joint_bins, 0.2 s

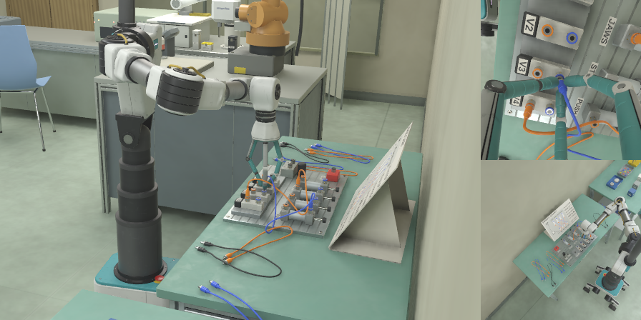R joints 91 51 -103 129 78 -81 101, 472 -164 83, 3 -1 -100, 93 -36 3, 9, tips 0 -10 198, 10 6 199, -9 6 199. Torso joints 346. Base. Camera 688 -1800 787, -16 92 -36, 98 19 3

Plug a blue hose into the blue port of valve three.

128 128 128 128 129 128 128 0 128 128 128 128 128 128 128 128 128 128 128 128 128
